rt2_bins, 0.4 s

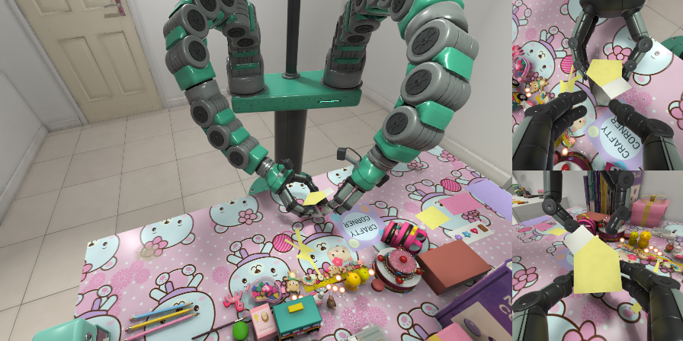R 693 -33 70, 50 77 -40, 84 -55 0, 48, tips 0 -33 146, 12 32 147, -12 32 146. L 725 17 111, -3 -44 -90, -86 46 -20, 28, tips 0 23 146, 12 -22 147, -12 -22 147. Camera 1122 -172 604, -73 -2 -68, 3 100 -5

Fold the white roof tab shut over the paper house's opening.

0 128 128 128 128 128 128 188 128 128 128 128 128 128 128 128 128 140 133 142 99 138 122 170 128 131 128 128 124 128 128 124 128
